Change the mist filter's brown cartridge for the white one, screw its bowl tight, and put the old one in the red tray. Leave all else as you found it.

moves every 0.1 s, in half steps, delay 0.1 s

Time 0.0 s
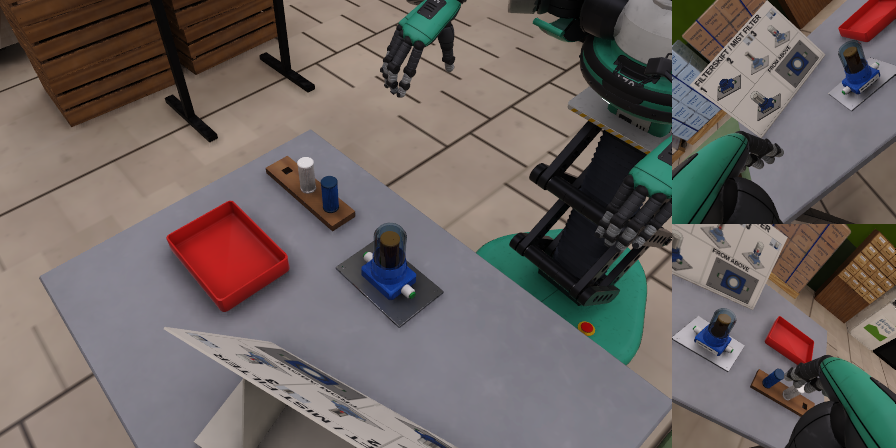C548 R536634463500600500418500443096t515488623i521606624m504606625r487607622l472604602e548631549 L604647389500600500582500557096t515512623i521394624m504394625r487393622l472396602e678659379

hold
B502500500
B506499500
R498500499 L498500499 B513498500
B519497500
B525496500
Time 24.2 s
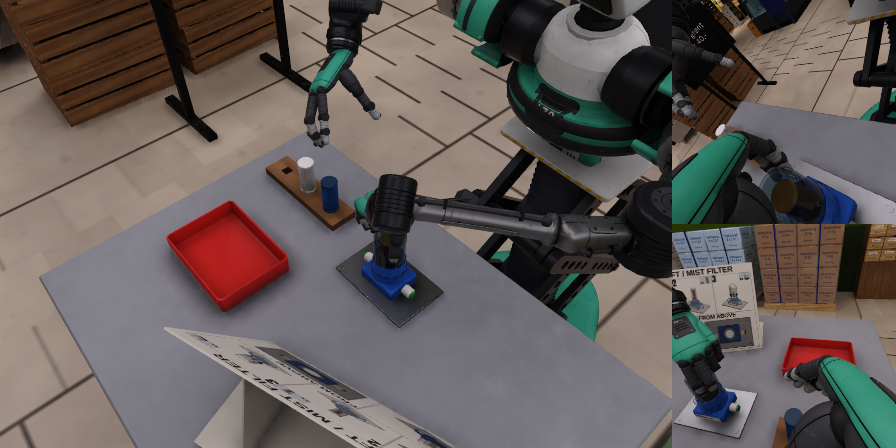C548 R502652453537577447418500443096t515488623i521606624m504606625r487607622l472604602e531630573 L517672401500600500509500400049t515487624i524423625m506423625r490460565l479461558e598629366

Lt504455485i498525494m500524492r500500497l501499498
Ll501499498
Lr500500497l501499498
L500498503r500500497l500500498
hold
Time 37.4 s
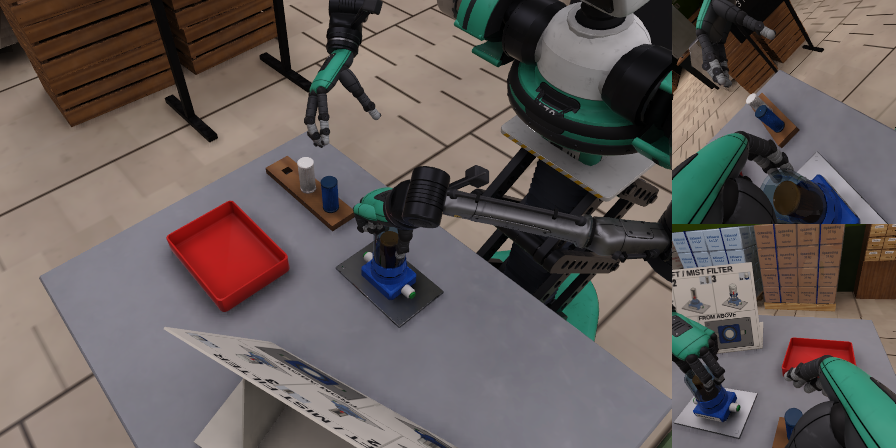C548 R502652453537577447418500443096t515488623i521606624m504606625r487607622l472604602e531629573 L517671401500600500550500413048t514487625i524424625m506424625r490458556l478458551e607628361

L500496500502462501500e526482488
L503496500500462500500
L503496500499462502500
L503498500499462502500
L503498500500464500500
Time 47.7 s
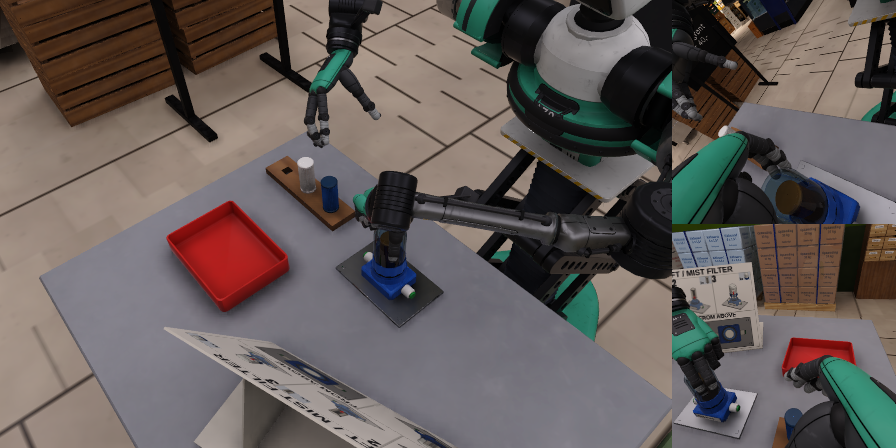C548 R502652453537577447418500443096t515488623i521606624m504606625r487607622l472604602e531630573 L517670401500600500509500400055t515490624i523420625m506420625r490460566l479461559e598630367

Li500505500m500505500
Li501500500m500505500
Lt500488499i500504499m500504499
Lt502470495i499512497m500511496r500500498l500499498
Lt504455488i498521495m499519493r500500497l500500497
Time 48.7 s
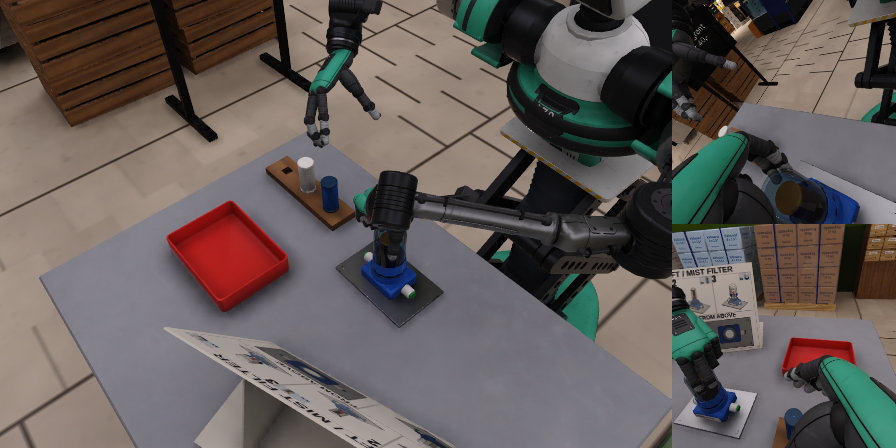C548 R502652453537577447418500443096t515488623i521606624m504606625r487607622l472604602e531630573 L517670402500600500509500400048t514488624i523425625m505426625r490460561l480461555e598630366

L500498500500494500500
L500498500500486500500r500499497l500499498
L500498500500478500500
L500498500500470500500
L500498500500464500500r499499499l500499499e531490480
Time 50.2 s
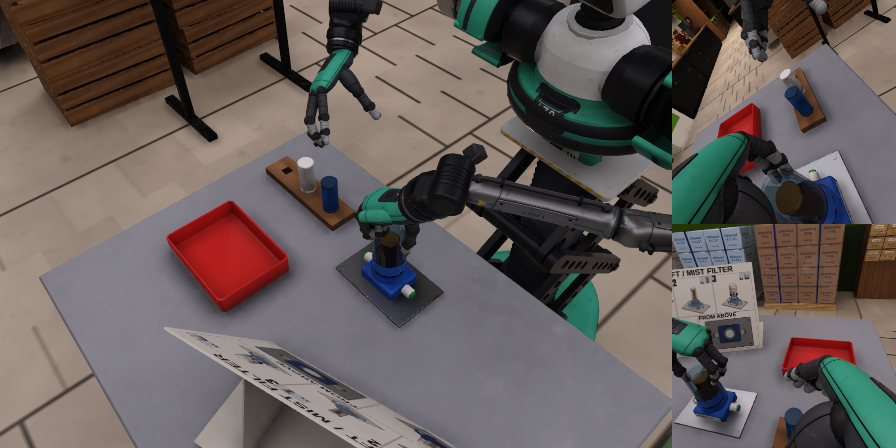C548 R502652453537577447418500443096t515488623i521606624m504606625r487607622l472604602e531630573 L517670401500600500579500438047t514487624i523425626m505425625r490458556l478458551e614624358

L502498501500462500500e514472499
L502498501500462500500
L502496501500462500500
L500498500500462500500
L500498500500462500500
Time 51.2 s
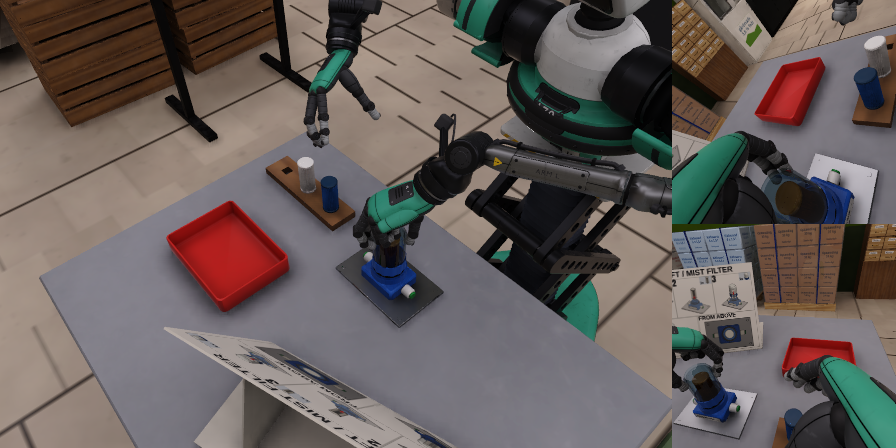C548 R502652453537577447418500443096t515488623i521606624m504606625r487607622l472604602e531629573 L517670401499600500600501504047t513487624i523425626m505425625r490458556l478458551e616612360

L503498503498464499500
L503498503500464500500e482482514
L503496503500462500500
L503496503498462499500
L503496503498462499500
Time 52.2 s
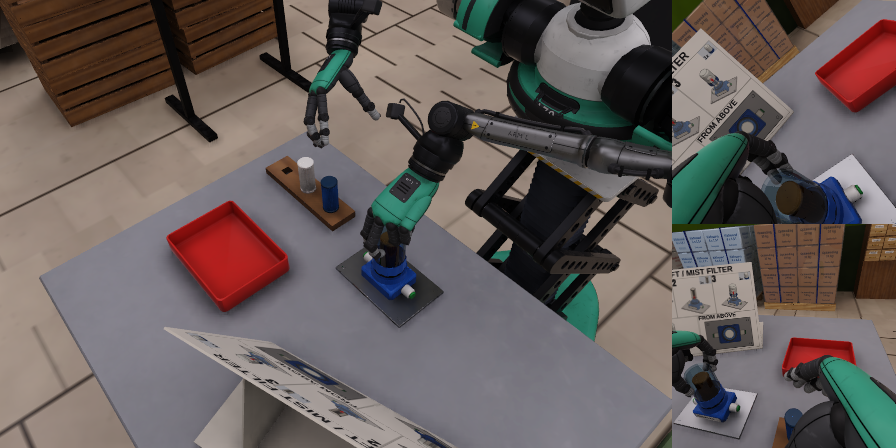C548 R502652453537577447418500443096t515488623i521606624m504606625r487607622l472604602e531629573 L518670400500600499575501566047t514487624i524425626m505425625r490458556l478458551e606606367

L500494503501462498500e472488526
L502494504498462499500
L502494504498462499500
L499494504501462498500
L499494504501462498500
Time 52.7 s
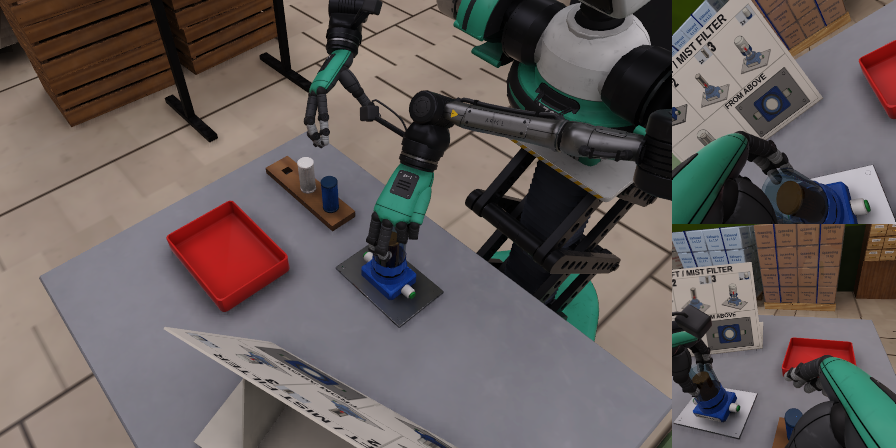C548 R502652453537577447418500443096t515488623i521606624m504606625r487607622l472604602e531630573 L518670400500600500547500588047t515487624i524425626m505425625r490457556l478458551e599604373

L502494504500462500500
L502494504500462500500
L500494503501462498500e476496527
L500494503501462498500
L500494503500462500500
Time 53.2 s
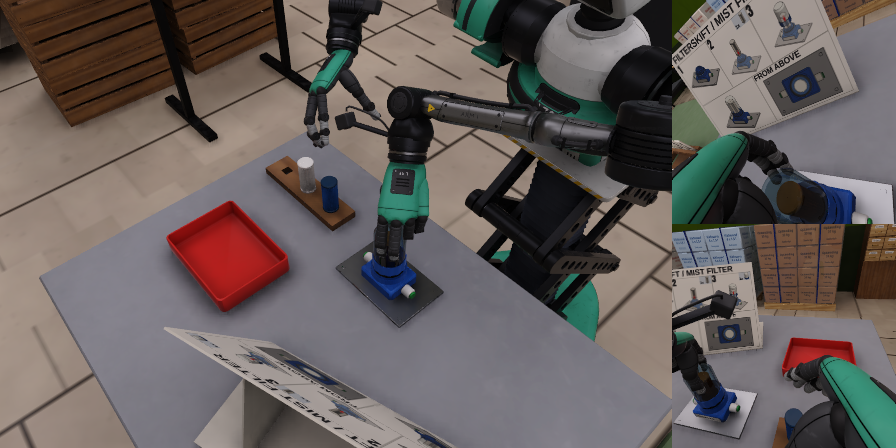C548 R502652453537577447418500443096t515488623i521606624m504606625r487607622l472604602e531630573 L518670401500600500515500599047t514487624i524425626m505425625r490457556l478458551e592604379

L500494503500462500500
L500496503501462498500
L500496503501462498500
L500496503501460498500
L500496503501462498500e480504525
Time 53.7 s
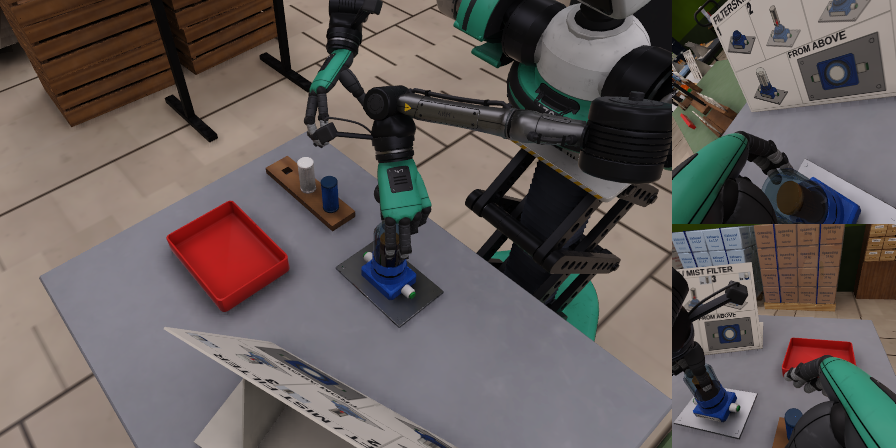C548 R502652453537577447418500443096t515488623i521606624m504606625r487607622l472604602e531630573 L518670401500600500480500598047t514487624i524425626m505425625r490457555l478458551e586607384

L500496503500466500500e486494525
L500496503500474500500e491490522
L500496503501484498500
hold
hold
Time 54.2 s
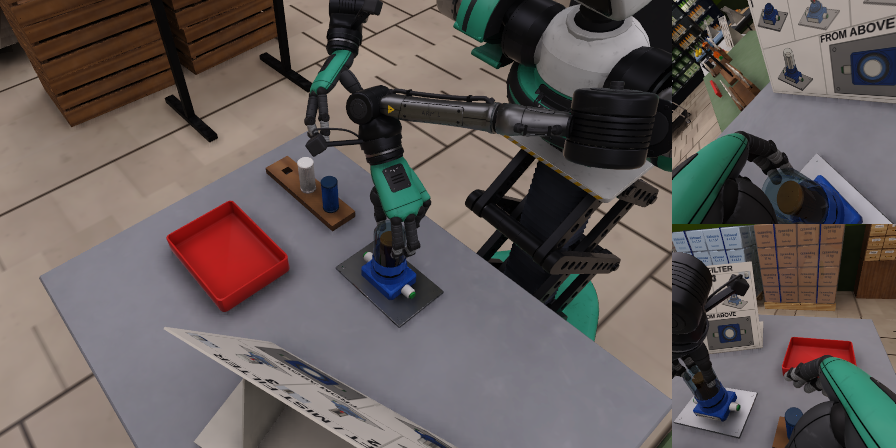C548 R502652453537577447418500443096t515488623i521606624m504606625r487607622l472604602e530630573 L519670401501600500458501591047t515487624i524425626m505425625r490457555l478458551e583607389

L500496503502500501500
hold
L499496502t506455486m500522492
Lt503478497i498512498m501511497
Lt500501500i500499500m500501500
Lm500499500
Lt500501500i500498500m500498500
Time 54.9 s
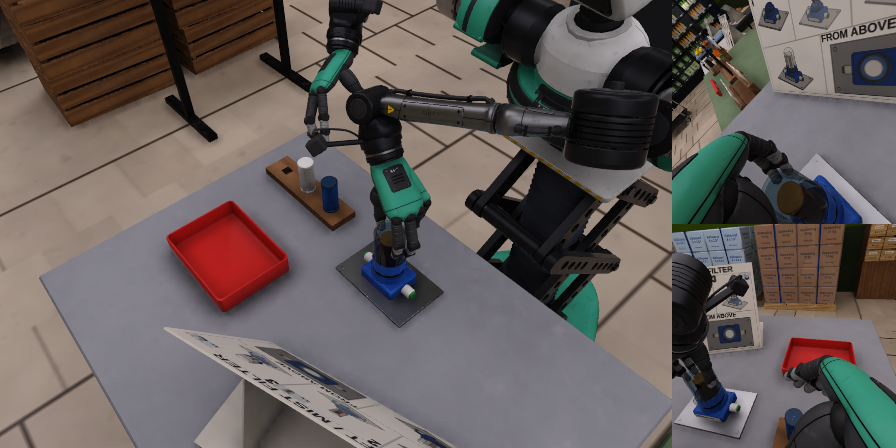C548 R502652453537577447418500443096t515488623i521606624m504606625r487607622l472604602e531630573 L519669401500600500457500590049t515489625i524424626m506425626r490457555l478458551e583606389

Lt500501500i500498500m500498500
Lt500503500i500497500m500498500
Lt500505499i500492499m500492499r500501502l500501501
Lt500508500i500488500m501485499r500502506l501502505
Lm501488500r500501505l500502504
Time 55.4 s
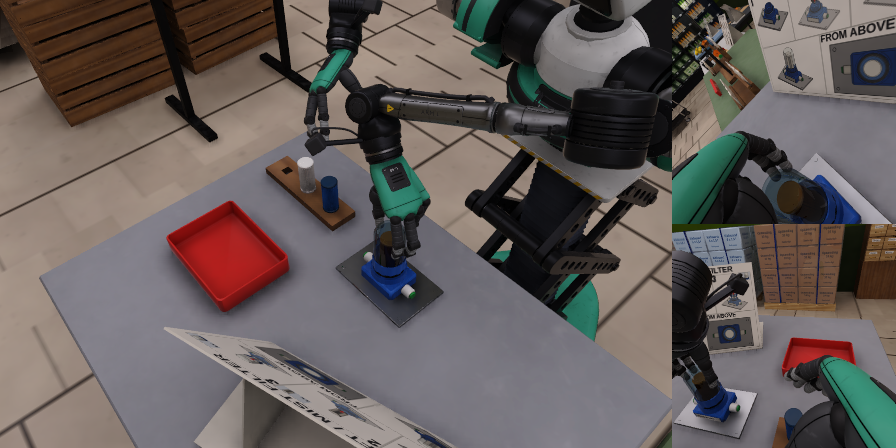C548 R502652453537577447418500443096t515488623i521606624m504606625r487607622l472604602e531630573 L518669401500600500457500591058t514492624i524419626m505420626r490458556l478458551e583606389

Lt501503500m501494500r500501507l500501503
Li499499500l501502503
Lm500501500r500501504
L500502500500510500500r500500502l501501503
L499508502500524500500
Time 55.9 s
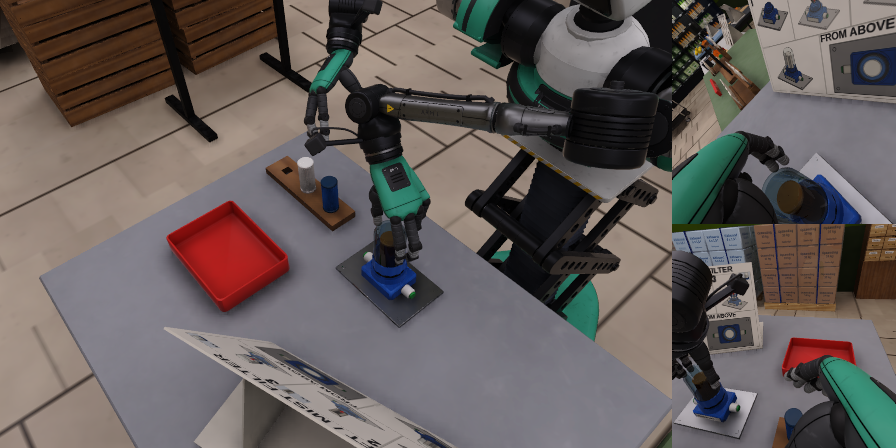C548 R502652453537577447418500443096t515488623i521606624m504606625r487607622l472604602e531630573 L518669401500600500458500591074t515497624i524409626m506409625r490460565l479462557e583606389

L499508502500550500500r500500501
L500504503500576500500l500499501e536476465
L502498501500592500500
L502498501500596500500
L501500498500596500500l500500501e563490443
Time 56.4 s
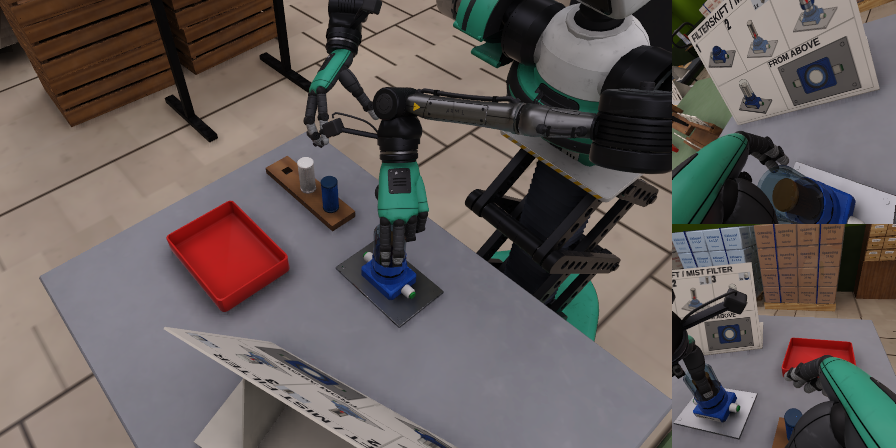C548 R502652453537576447418500443096t515488623i521606624m504606625r487607622l472604602e531630573 L518670401501600500509500600073t515497624i523409626m506409625r490460566l479461559e590603382

L501498498502596501500
L500498500502596501500e571508440
L500498500502596501500
L503500500500596500500e565524450
L503500500500596500500
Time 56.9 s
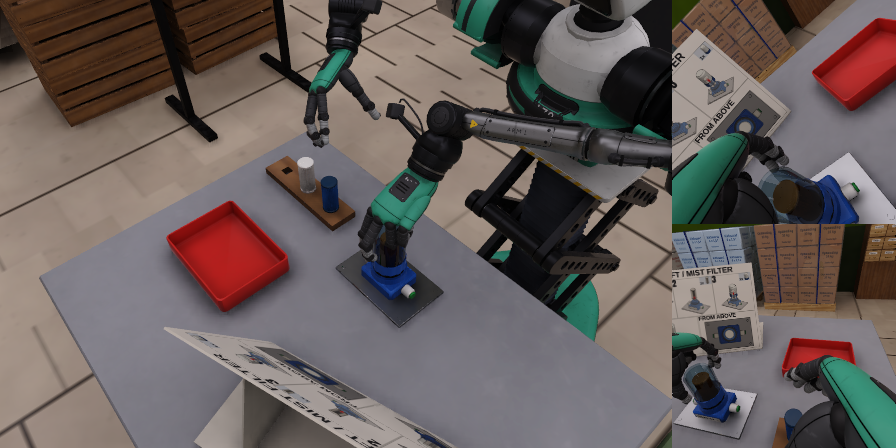C548 R502652453537577447418500443096t515488623i521606624m504606625r487607622l472604602e531630573 L518670401501600500583500556073t515497624i523409626m506409625r490460566l479461560e607603367

L500500500502594501500
L498500499503590500500e529540473
L500500497503588500500
L498498499503588500500e499564483
L500502497503588500500
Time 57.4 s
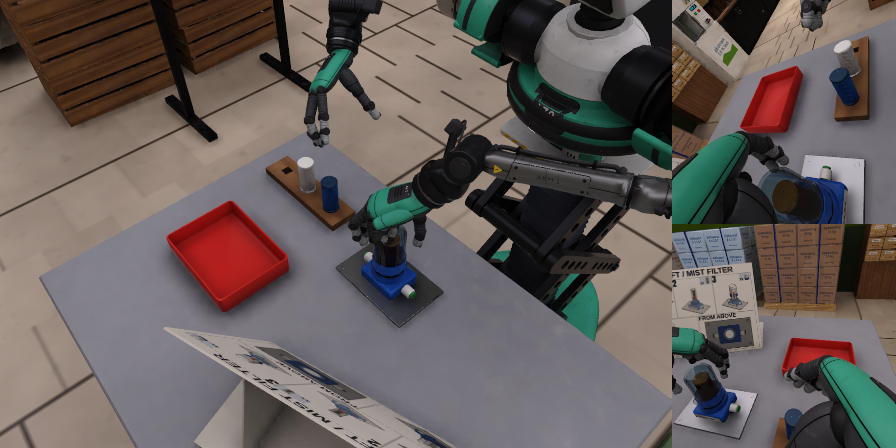C548 R502652453537577447418500443096t515488623i521606624m504606625r487607622l472604602e531629573 L518670401500600499596499474073t515497624i523409626m506409625r490460566l479461560e617613359

L498502496503592500500
L498498499503596500500
L502500501501598498500
L502500501501590498500e432518538
L500500503501568498500
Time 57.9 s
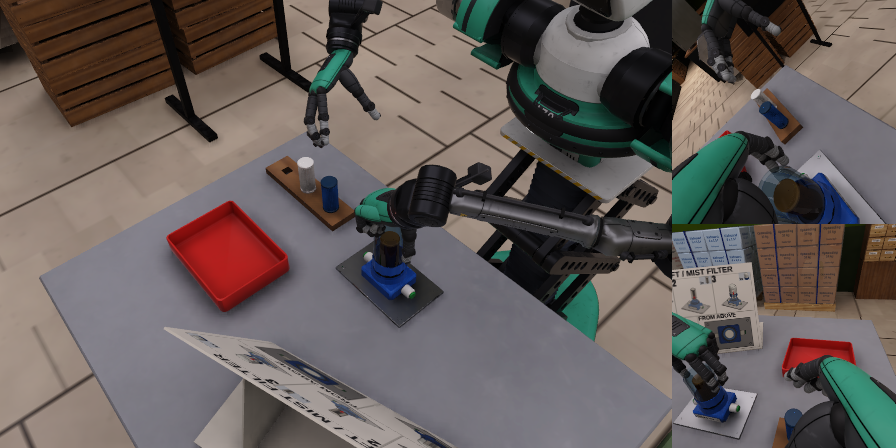C548 R502652453537577447418500443096t515488623i521606624m504606625r487607622l472604602e530630573 L518670401499600499544499410073t515497624i523409626m506409625r490460566l479461560e607628361

L499498504501544498500
L500500503500522500500
L500498500500506500500
hold
hold
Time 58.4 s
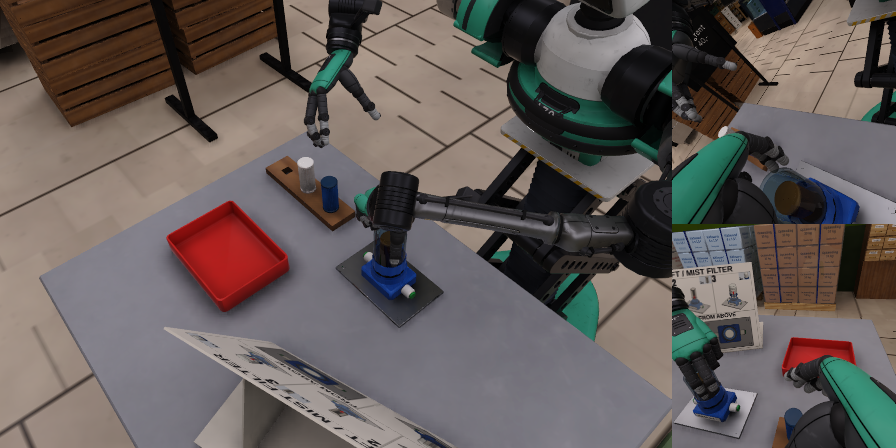C548 R502652453537577447418500443096t515488623i521606624m504606625r487607622l472604602e531630573 L517670401499600500509500400073t515497624i523409626m506409625r490460566l479461560e598629366

hold
hold
L501500498
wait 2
L500500500
hold
Lt500497501i500499500m500501500
Lt500493501i500503500m500505500
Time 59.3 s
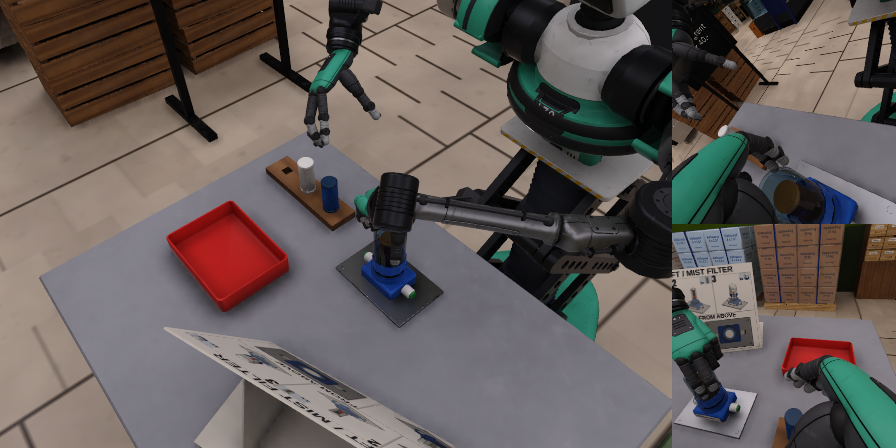C548 R502652453537577447418500443096t515488623i521606624m504606625r487607622l472604602e531630573 L517670401500600500509500400073t515497624i523409626m506409625r490460566l479461560e598629366

Lt500494500
Lt500497500m500505500
Lt499498500i500503500m500505500
Lt499497500i500503500m500505500
Li500503500m500505500
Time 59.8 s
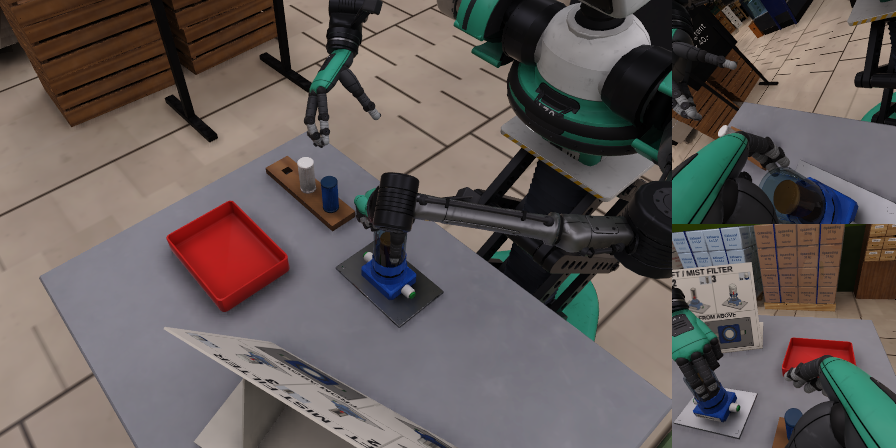C548 R502652453537577447418500443096t515488623i521606624m504606625r487607622l472604602e531630573 L517670401500600500509500400063t515491625i523412626m506415626r490460566l479461560e598629366

Lt500497500i500504500m500505500
Lt500497500m500505500
Lt500501500i500504500m500505500
Li500504500m500501500
Li500504500
Li500505500
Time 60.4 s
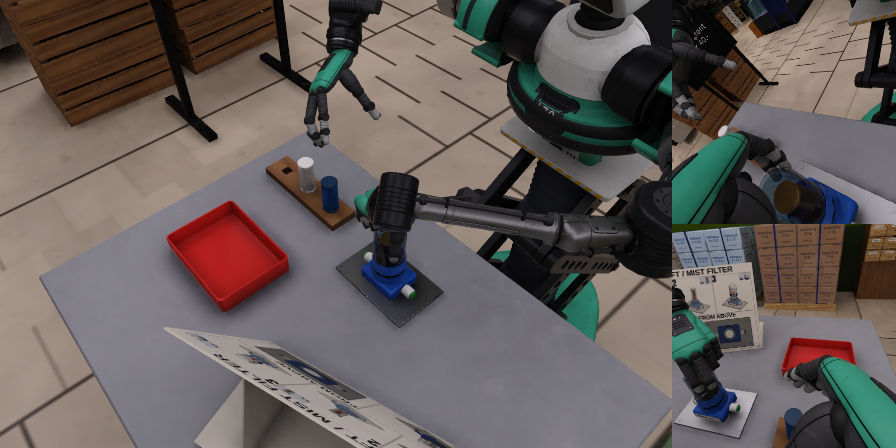C548 R502652453537577447418500443096t515488623i521606624m504606625r487607622l472604602e531630573 L517670401500600500509500400054t515490625i523420626m506422626r490460566l479461560e598629366

Li500505500
Li500506500
Lt501488499i500506499m500507498r500500499l500500499
L498498499500494500500t502470495i499514497m500515496r500500497l500500498
L498498499500486500500t504456487i498522494m500521493l501500497
L498498499500476500500t504455486i498523494m499521492r500500497
L500498500500468500500t504454485i497525493m499524492r500500497l501499497
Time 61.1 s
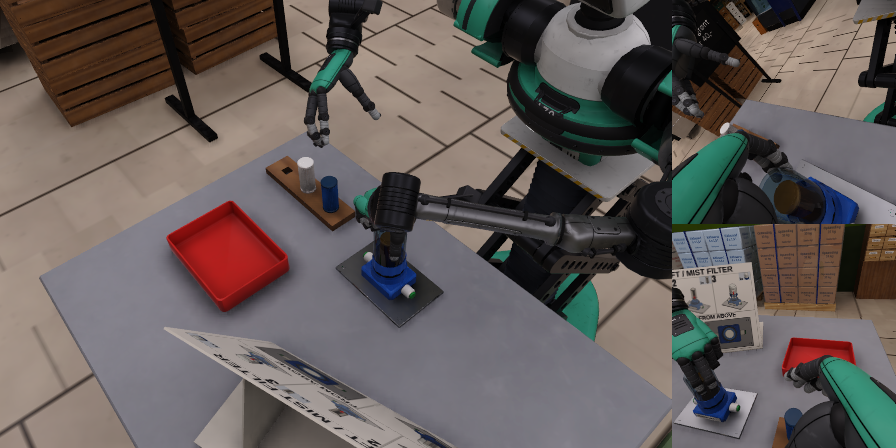C548 R502652453537577447418500443096t515488623i521606624m504606625r487607622l472604602e531630573 L517670401500600500514500401048t515487624i524424625m506423625r490460564l479461558e599629366

L500498500500464500500r500500497e530490481
L500498500500462500500r500500497l500500498
L498498499500462500500r500500497l500500498
L498498499500462500500
L500498500499462502500r500499497l500499498
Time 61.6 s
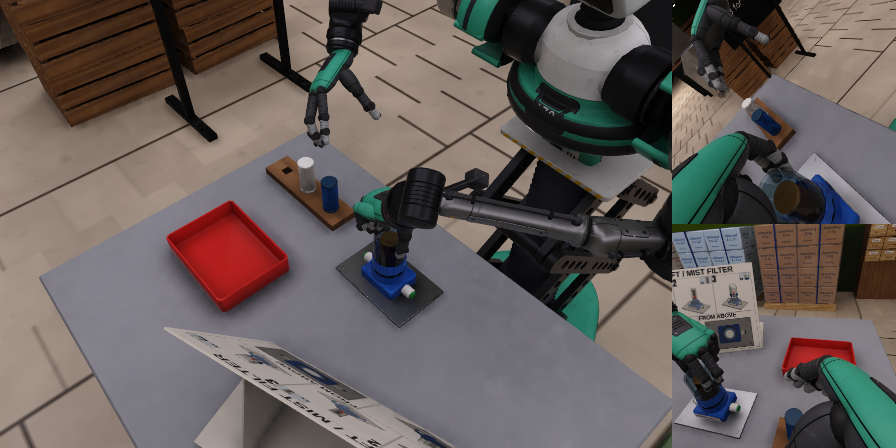C548 R502652453537577447418500443096t515488623i521606624m504606625r487607622l472604602e531630573 L517670401500600500544500410048t515486625i524424625m506424625r490460560l479461554e606627361

L501498498500462503500t503458487i498523494m499522493l500499498
L500498497502464501500t502463490i498520495m500519494e525480490
L498498499500464500500t502464490r499499499l500499499
L500498500500462500500t502466491i497519496m500519494l500499499
L500498500500462500500t503463490i497520495r499499499
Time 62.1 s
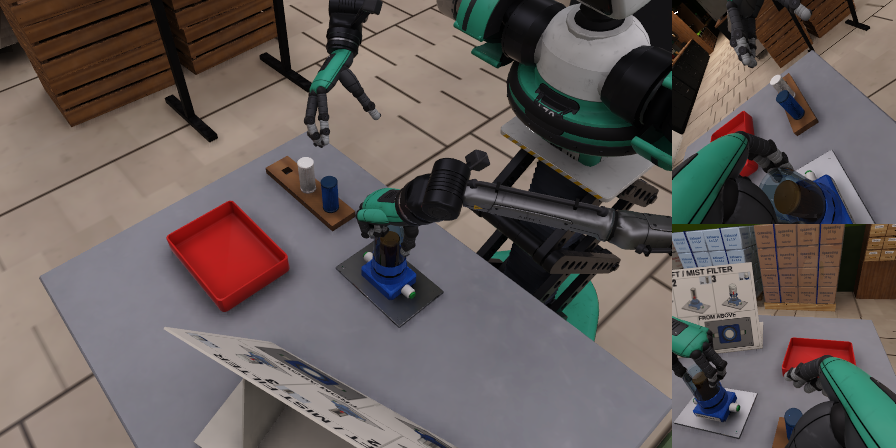C548 R502652453537577447418500443096t515488623i521606624m504606625r487607622l472604602e531630573 L517670401500600500572500431048t515487625i525424625m507424625r490459557l479459552e613623359

L500498500500462500500t503465491i497518496m499518494r500498499l500499499
L500498500500462500500t503461489i498521495m499520493
L501498498500462500500t504457486i497523494m499523492
L501496498500462500500t504454484i497525493m499524491e507472504
L501496498500462500500
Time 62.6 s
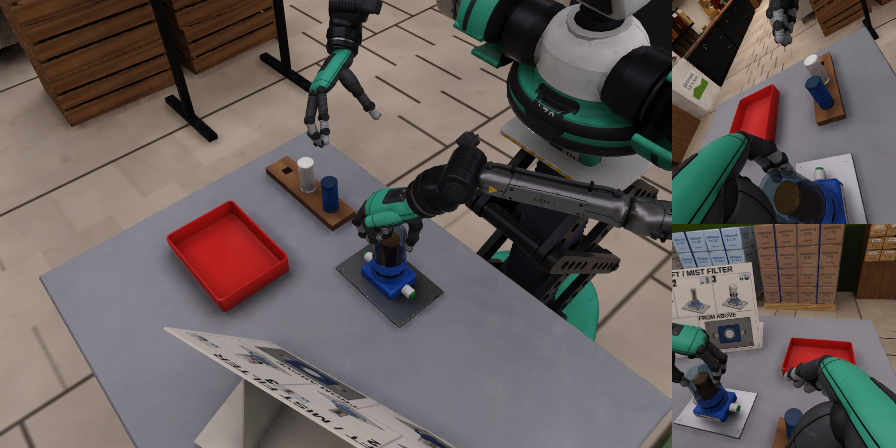C548 R502652453537577447418500443096t515488623i521606624m504606625r487607622l472604602e531630573 L517670401500600500592500460048t515487625i524424625m506424625r490457556l478458551e617618358

L500496497500462500500
L500496497500462500500
L500496497500462500500
L500496497500462500500e494476510
L500496497500462500500
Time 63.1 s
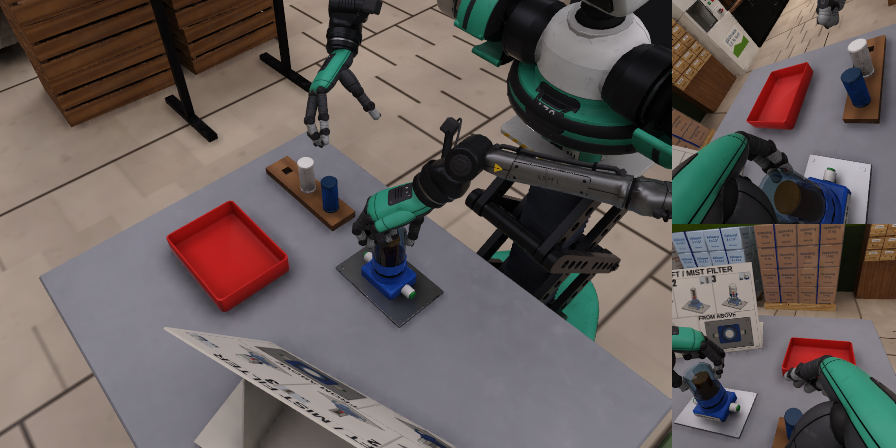C548 R502652453537576447418500443096t515488623i521606624m504606625r487607622l472604602e531629573 L518670401500600500600500494047t515486625i524424625m506424625r490457556l478458551e617613359

L500496497500462500500
L501496498498462499500
L501496498498462499500
L501496498500462500500
L501496498500462500500
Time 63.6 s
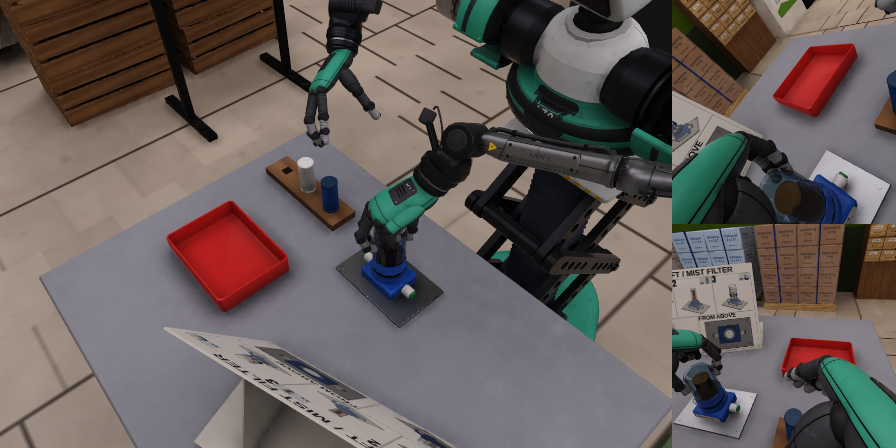C548 R502652453537577447418500443096t515488623i521606624m504606625r487607622l472604602e530630573 L518670401500600500596500528047t515487624i524425625m506424625r490457556l478458551e613608362

L501496498500462500500e477480520
L503496500500462500500t502459487i498522494m500521493
L503496500498462499500t502465491i498519496m500518495
L503496500498462499500t502461489i498521495m500520494
L504496501500462500500t502465491i497519496m500519494
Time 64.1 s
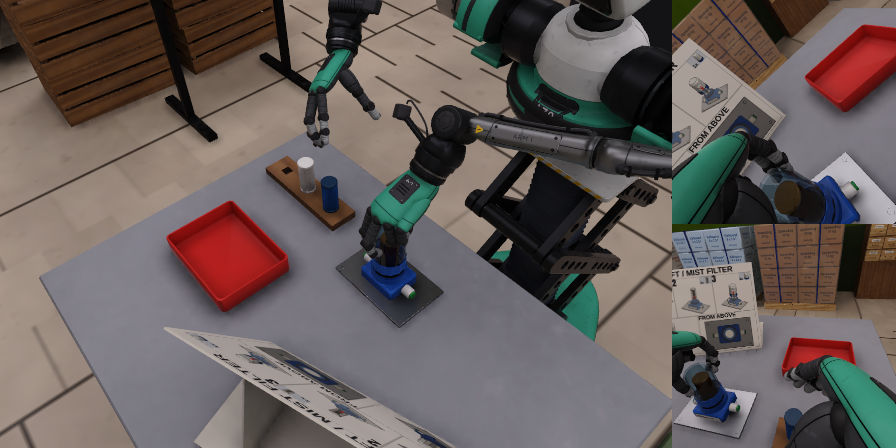C548 R502652453537577447418500443096t515488623i521606624m504606625r487607622l472604602e531630573 L518670401500600500580500559048t515487624i525425625m506424625r490457556l478458551e607605367

L503496500500462500500t502467492i497518496m500518495
L503496500500464500500t502464490i497520495m499520493
L503496500500464500500t503461489i497521495e475488526
L504496501500462500500t502463490i497520495m499519494
L504496501498462499500t502465491i497519495
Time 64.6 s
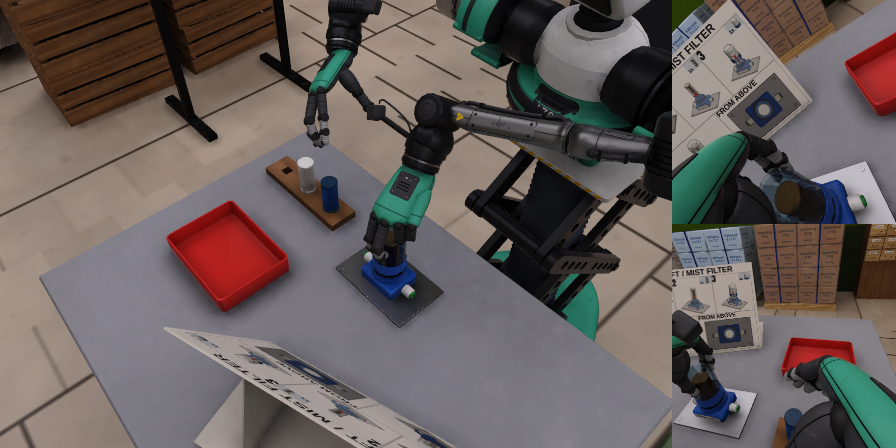C548 R502652453537577447418500443096t515488623i521606624m504606625r487607622l472604602e531630573 L518670401500600500556500583048t515487624i524424626m506424625r490457556l478458551e600603372

L504496501500462497500t503461489i497521495m499521493
L504496501501462498500t503457486i497523494m499523492
L506496502500464500500t504455484i497525493m499524491
L506496502500464500500
L504496501500462500500
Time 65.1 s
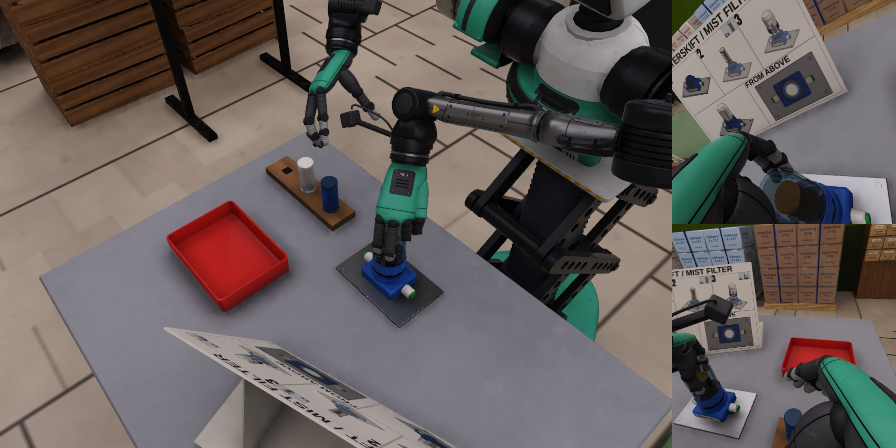C548 R502652453537577447418500443096t515488623i521606624m504606625r487607622l472604602e531630573 L518670401500600500524500597047t516486624i524424626m506424625r490457556l478458551e593604378

L504494501500462500500t502455485e480500523
L506494502501462498500
L504494501501462498500
L504496501500464500500
L504494501500464500500
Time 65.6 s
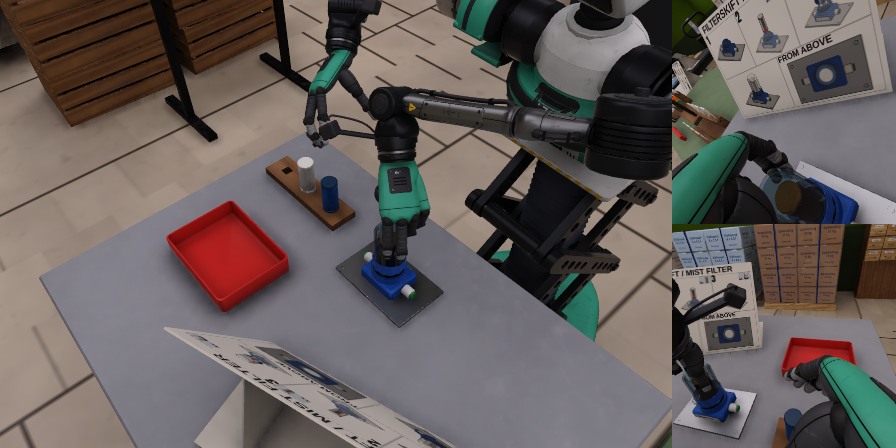C548 R502652453537577447418500443096t515488623i521606624m504606625r487607622l472604602e531629573 L518670401500600500488500599047t516487624i524424625m506424625r490457556l478458551e587605384

L504494501500462500500
L503494503500468500500e486504519
L503494503500476500500e491494519
L503494503500486500500
hold
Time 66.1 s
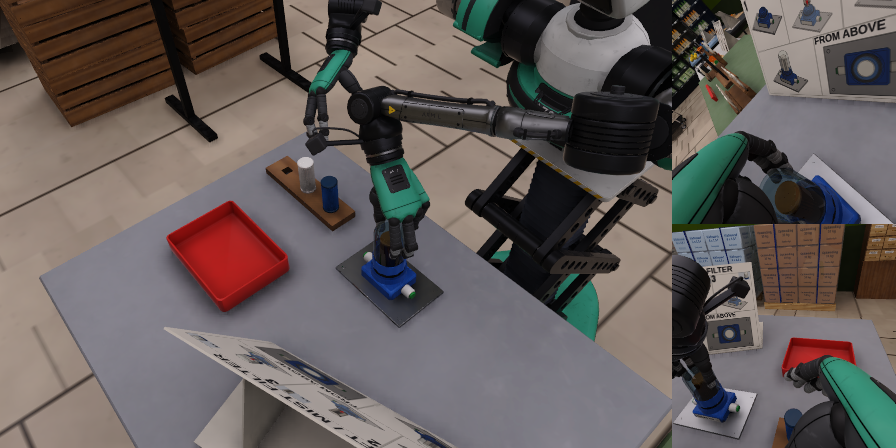C548 R502652453537577447418500443096t515488623i521606624m504606625r487607622l472604602e531630573 L518670401500600500460500591047t516487624i524424625m505424625r490457556l478458551e583607389

hold
hold
Lt500469493i498516497m500516496
Lt500492499i500504499m500504499
Lt500501500i500499500m500499500
Lt500501500i500499500m500499500
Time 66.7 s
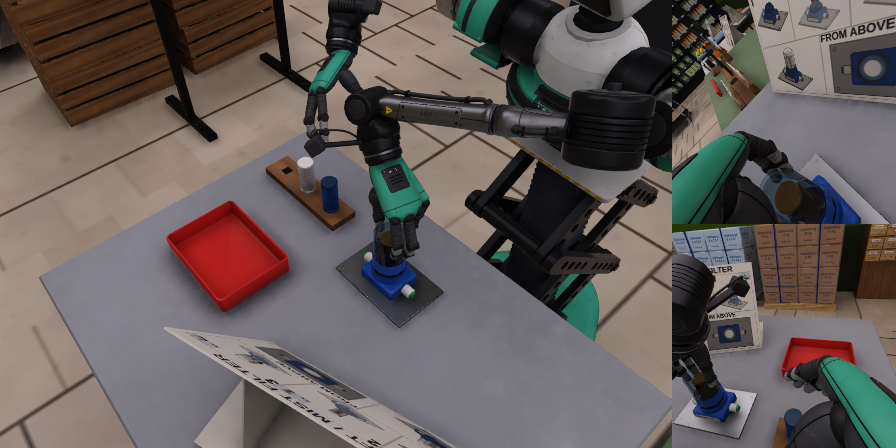C548 R502652453537577447418500443096t515488623i521606624m504606625r487607622l472604602e531630573 L518670401500600499457501590049t516488624i524423626m506423626r490457556l478458551e582607389

Lt500501500i499498500m500499500
Lt500502500m500498500
Lt499506499i499494499m500494499r500501502l500501501
Lt499508499i500488499m500488499r500504503l501502505
Lt499508500i500486500m501488500r500501505l500502504
